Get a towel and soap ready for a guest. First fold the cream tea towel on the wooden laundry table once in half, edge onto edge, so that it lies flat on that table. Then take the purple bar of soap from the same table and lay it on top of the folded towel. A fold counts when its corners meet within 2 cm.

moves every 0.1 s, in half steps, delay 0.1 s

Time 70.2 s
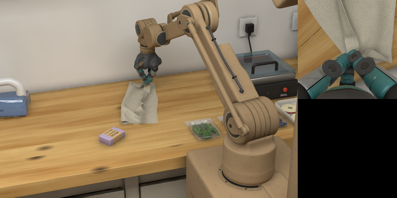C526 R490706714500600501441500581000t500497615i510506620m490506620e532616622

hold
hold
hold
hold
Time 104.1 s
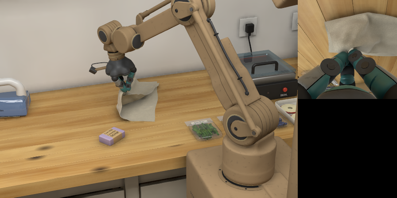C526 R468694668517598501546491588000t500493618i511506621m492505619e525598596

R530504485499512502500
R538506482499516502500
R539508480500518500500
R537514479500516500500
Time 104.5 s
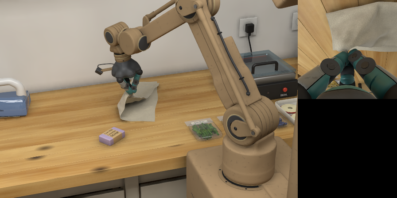C526 R475695665517599499554492584000t500493618i511506621m492505619e528596594

R535518480498516499500
R531522483498516499500
R530524485500514500500
R528524486500512500500
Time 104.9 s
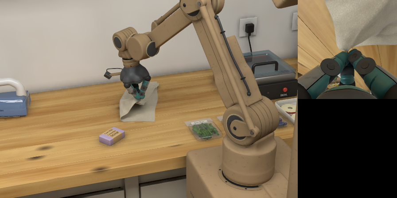C526 R482699661516599497564492577000t500493618i511506621m492505619e531594593

R524522489500510500500
R513514495
hold
hold
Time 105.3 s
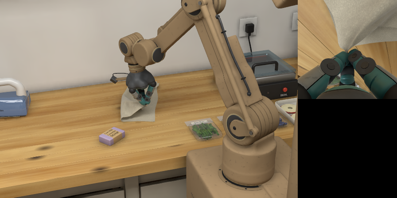C526 R486703659516599496568492573000t500493618i511506621m492505619e532594593

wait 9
R511508496500502500500
R519518491501506503500
R523522488
R523524488501504503500
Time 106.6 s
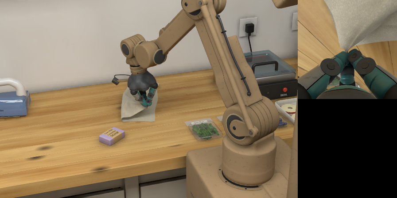C526 R488705658515599496569492572000t500493618i511506621m492505619e533593593

R518528493
R515530496
R511530496
R507526499
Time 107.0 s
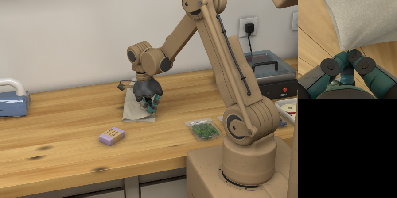C526 R492711656514599496571493570000t500493618i511506621m492505619e533594594

R503516499
hold
hold
hold
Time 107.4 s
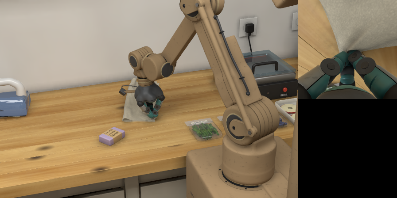C526 R493715656514599496571493570000t500493618i511506621m492505619e532596596

hold
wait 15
R501500498t500518485i477487478m519489481
R502500496t500506494i489493489m509495491
R502500494t500490500i506504497m491505499
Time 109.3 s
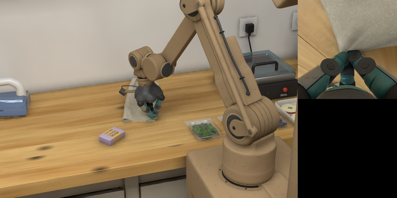C526 R493715655514599496571493570000t500493618i511506621m492505619e532596596

R501498494t500476503i517510500m481511502
R501498494t500472501i520511499m481511501
R501498494t500479501i517510500m483510501
R501494492t500490500i509505500
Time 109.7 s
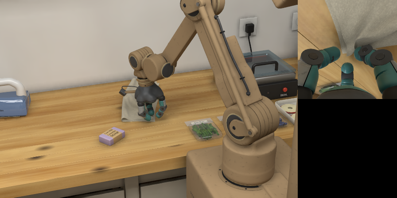C526 R493715654514599496571493570033t500472619i524514620m478513620e532595596

R501490492
R502482494
R502472496
R501456498t500501500
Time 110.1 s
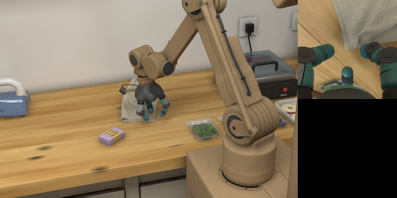C526 R493712653514599496571493570047t500466620i529517619m471517619e533594594

R499448506
R502456540500492500500
R502470577499484502500
R501484603499482502500
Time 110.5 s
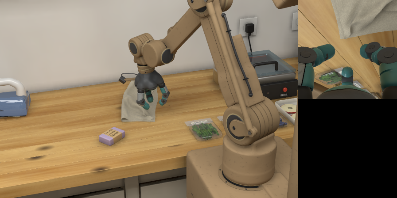C526 R493703656514599497569493572047t500467619i529517619m471517619e537591590

R501494609502480501500
R503500610502478501500
R503502610500478500500
R503504610500478500500
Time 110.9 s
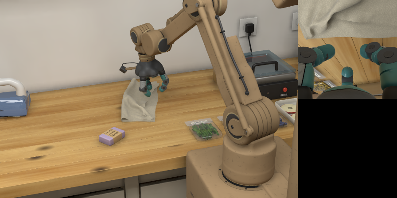C526 R494701682513599498556494583046t500467619i529517619m471517619e535597601

R503508610502478501500
R503508610503480499500
R502510607503480499500
R502510597502480501500
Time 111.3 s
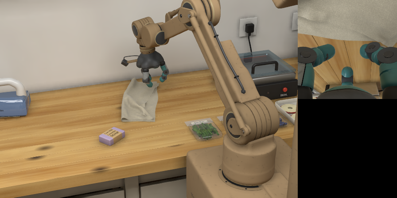C526 R495702706514599500542494590046t500467619i529517619m471517619e532609615

R501510583502484501500
R501510568502488501500
R500510550502490501500
R502504527502494501500
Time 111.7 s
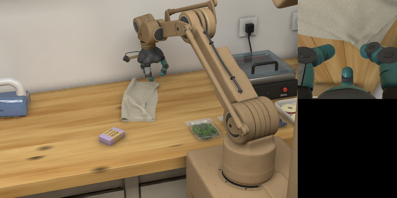C526 R495705723513599502532494595046t500467619i529517619m471517619e531623626

hold
R500500500
hold
R500502500501498503500
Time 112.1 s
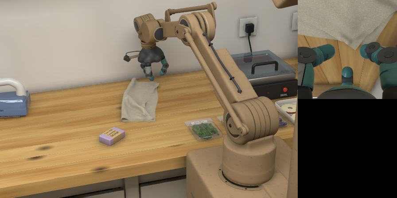C526 R495705725513599502530494595046t500467619i529517619m471517619e530626628

R497506503499492513500
R495514507495486526500
R494520508494484534500
R494522508495484537500
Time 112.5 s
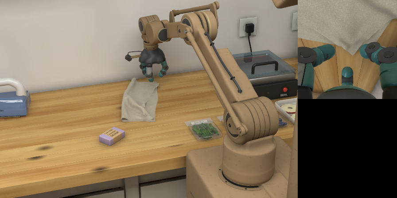C526 R494707726500600501524499597046t500467619i529517619m471517619e532626628

R492524508496484535500
R495528507496486529500
R498528504497492516500
R502526501
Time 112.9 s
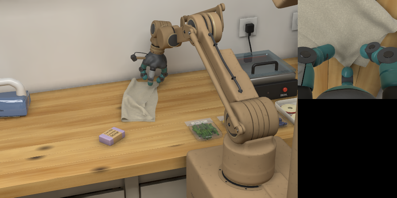C526 R493713728478597497513506599047t500467619i529517619m471517619e537628631

R500516500
hold
hold
hold
hold
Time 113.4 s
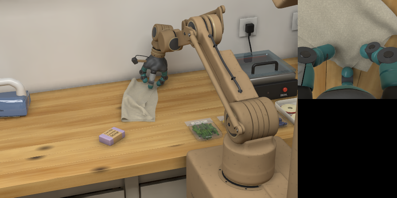C526 R493716728477597497512506599046t500467619i529517619m471517619e537630633

R500502500
R499504506
R500502515
R499502522
R499502522
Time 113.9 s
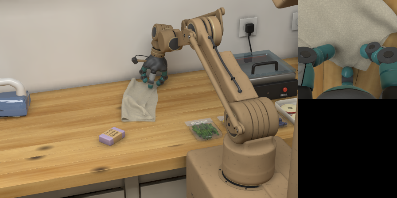C526 R493716730477597497512506599046t500467619i529517619m472516619e537632634

R498502519m499501501
R498502519
R498502519m498501502
R499504517
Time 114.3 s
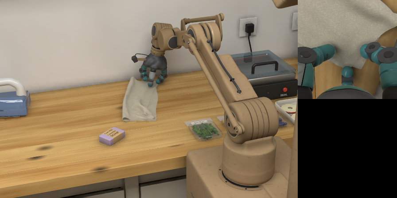C526 R493716734477597496512507599045t500467619i529517619m473516619e537637636

R500504511m497502502
Rm496503502
Rm495503502
R500502500m494503503
R500500500499500502500t500498500i501501500m492505503
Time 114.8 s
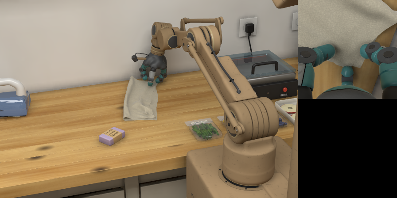C526 R492717736477597497512506599044t500467619i529517619m474515618e537641637

R494494498t500495500i504502500m488507502
R491488496501498503500t500491500i507504500m483510502
R491484492503492503500t500489500i509505500m481511500
R495480491506484502500t500488500i511506500m481511498
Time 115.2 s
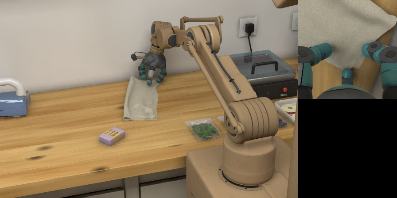C526 R491715736476597497511506599059t500461620i533519619m463521621e537640637

R498484490506480501500t500488500i511507500m491505499
R498490490506480501500t500488500i512507500m495503499
R498494490506482501500t500488500i512507500m496502500
R498496490506482501500t500488500i511507500m494504500
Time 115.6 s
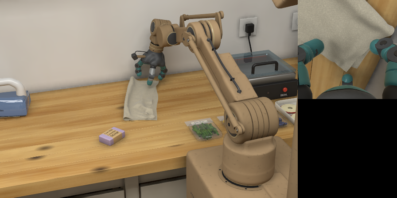C526 R491712734475597498497502600087t500447620i545526620m451528620e537635635

R498498488506480501500t500490500i510506500m493504500
R500500489506480501500
R500500489506482501500
R501500487504482500500
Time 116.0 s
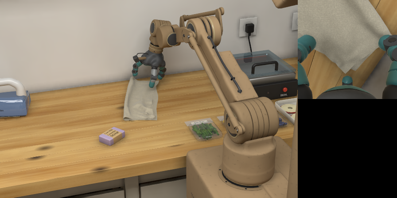C526 R490712731475597499482496598107t500436620i555532620m445532620e537632633

R503500488504480500500
R502500490506480501500
R503500488506482501500
R503500488506482501500
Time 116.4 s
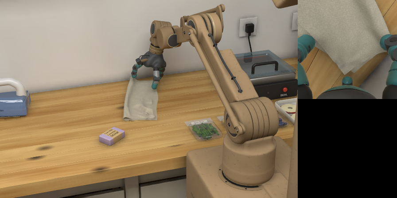C526 R491712729475597500468492594108t500436620i556532620m444532620e537629632

R505500489506482501500
R505500489504482500500
R501500492504488500500
R498500495
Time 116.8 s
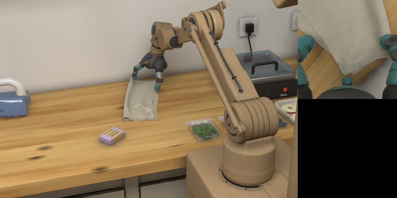C526 R491712727475597500457489589108t500436620i556532620m444532620e537625630

hold
R499498497
hold
hold
R500506500
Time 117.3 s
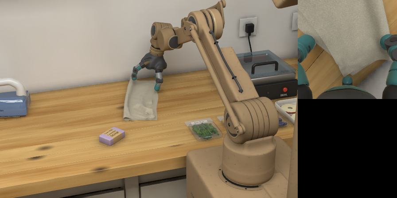C526 R491712726475597501455487588108t500436620i556532620m444532620e537624630

R500514500
R500514500
R502512501
R502508501
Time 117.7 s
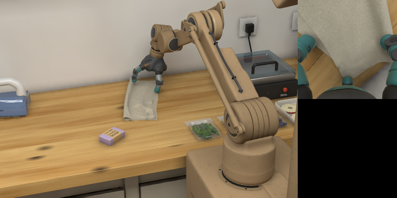C526 R491715726475597501455487588108t500436620i556532620m444532620e537626630

R500504500
hold
R500502500
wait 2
R499502502t500495500i503502500m496502500
R498504504t500491500i506503500m492505500
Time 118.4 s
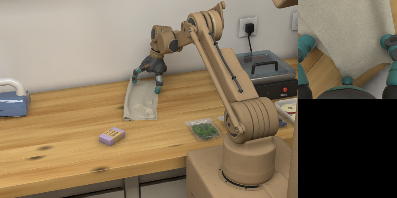C526 R491716726475597501455487588109t500436620i556532620m444532619e537626630

R496504505t500488499i507504500m489506500
R497504507t500489499m488507499
R497504507t500495499m490506498
R498502506497500501500
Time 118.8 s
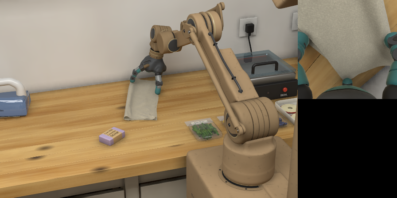C526 R490716727476597502455487588123t500426620i562536620m438536620e537627631

R498502506t500501500i499500500m498501499
Rt500506502i494496502m508496503
R499502502t500510503i488493502m514492504
Rt500511503i487493502m516491504
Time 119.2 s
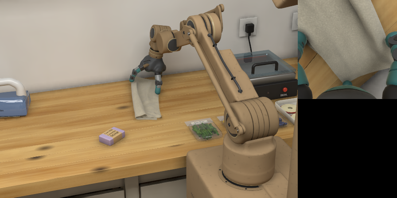C526 R490716728476597501455488589130t500424619i562536620m432539619e536629632

R497504501i491495501
Rt500504500i497499500m509495502
Rt500501499i502501499m505497500
Rt500499499i504502499m503498500
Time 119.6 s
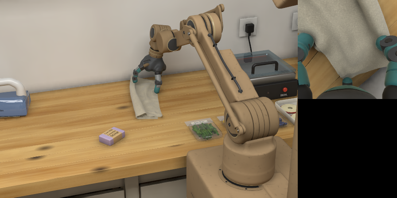C526 R490715728476597501455488589111t500432622i552530622m439535621e536628632

Ri504502499m502499500
Rt500503500i499499500m507496501
Rt500507501i493496500m512493502
R496504498t500508501i491495500m513492502
R496502498t500507500m512493501
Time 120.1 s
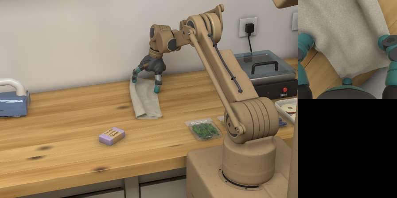C526 R490716728476597501455488589110t500434621i553530621m440535620e536629632

R498500499t500503499i498499499m508496500
R498496499t500501499
R500486500t500501499m503499499
R500476500t500502499
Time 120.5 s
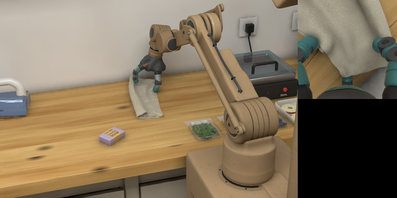C526 R490715728476597501455488588094t500440620i547527621m449529621e536628631

R501468494m500500499
R500462480i500500499m500500499
R497462457500498500500t500497500i506503499m496502499
R495470435500496500500t500493500i509505500m493504500
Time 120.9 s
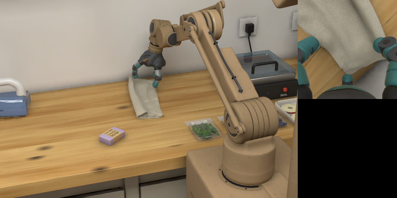C526 R490709726475597501455488589093t500442620i547527620m451529620e537624629

R495484450500496500500t500490500i512507500m490506500
hold
hold
hold
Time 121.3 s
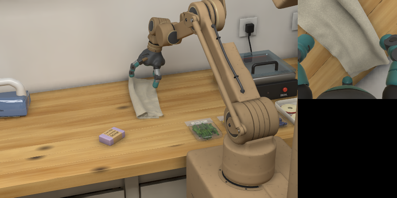C526 R489705717475597500453488588112t500433620i557533620m443533620e537615623

hold
R499500471500496500500t500502500i499499500m502499500
R498502438500494500500t500505500i496498500m504498500
R496500413500492500500
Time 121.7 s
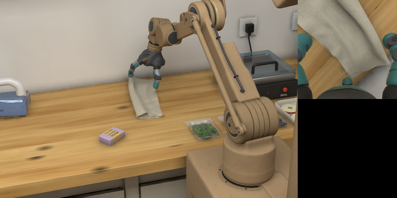C526 R489705715475597500452488587116t500432620i560534620m441534620e538614622

R496500403501490498500t500505500m504498500
R496502398501488498500t500505500i496498500m504498500
R494504402500490500500m504498500
R494512419498492499500t500502500i496498500
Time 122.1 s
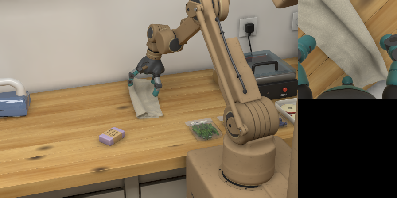C526 R488706695476597499446487583106t500438620i556532620m445532620e538603611

R493522440498492499500t500504500i495497500m505497500
R492532468t500501500i499500500m501500500
R493534491t500499500i499500500
R496522500t500499500
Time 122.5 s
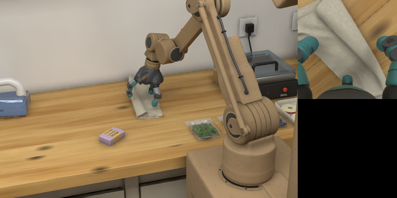C526 R486710682476597498442487580097t500441620i552530620m449530620e537599606

Rt500499500
hold
hold
R487502499500502500500
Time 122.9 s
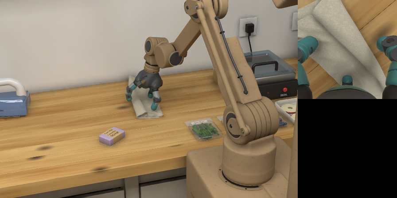C526 R486713682476597498442488581099t500440620i552530620m448530620e537601608

R477502499
R470504500500502500500
R471504501498504499500
R471500501498506499500
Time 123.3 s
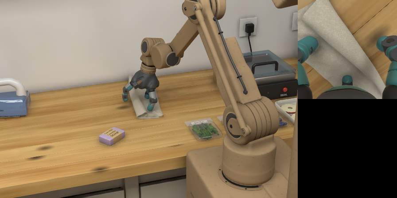C526 R482713681476597498443488581099t500440620i552530620m448530620e534602608

R471498501500510500500
R471500501502510501500
R471500503500510500500
R471498503500510500500
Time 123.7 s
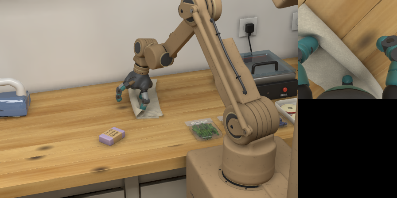C526 R475714682476597499448488585099t500440620i552530620m448530620e532603608

R473498502500510500500
R475498502502510501500
R476500500501508503500
R485500500499506502500
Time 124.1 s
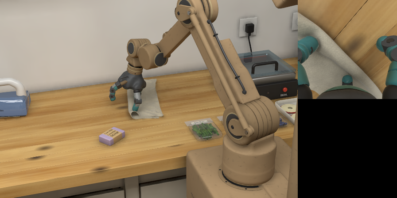C526 R469714683476597501455488589099t500440620i552530620m448530620e529605608

hold
hold
hold
R503488488501496498500
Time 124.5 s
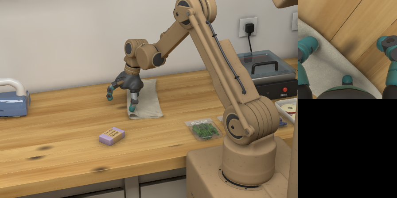C526 R467714683476597501457488590099t500440620i552530620m448530620e528605608

R505478478503492499500
R510484467502492501500
R512500462500494500500
R507514473
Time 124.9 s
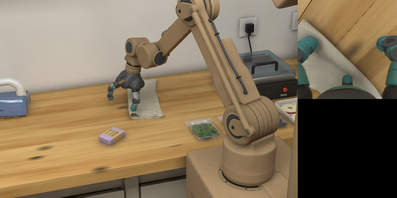C526 R469711677476597501453487588099t500440620i552530620m448530620e530602605

R501522487
R494516498
R489506500500504500500
R487500501500508500500
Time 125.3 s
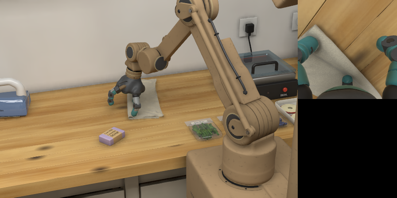C526 R468715675476597501453488587099t500440620i552530620m448530620e529602605

R487498501500508500500
R487500501500508500500
R487500499499506502500
hold
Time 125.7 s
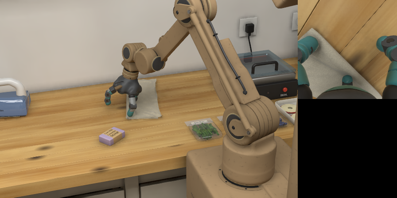C526 R465715675476597502458488590099t500440620i552530620m448530620e528603605

hold
hold
R496498500
R493498501
R491498501
